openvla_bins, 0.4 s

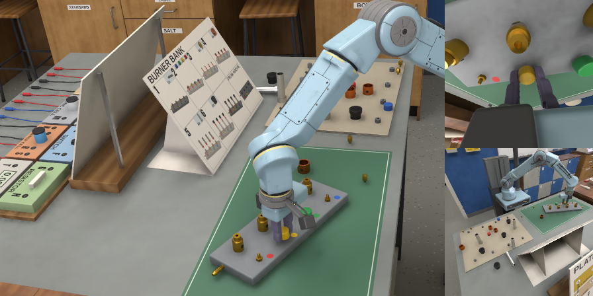R 118 178 1260, 11 85 52, 68 -44 59, 24. Base. Camera 860, -11 -85 -52

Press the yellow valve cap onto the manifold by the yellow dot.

128 129 129 128 128 128 134 128 128 128
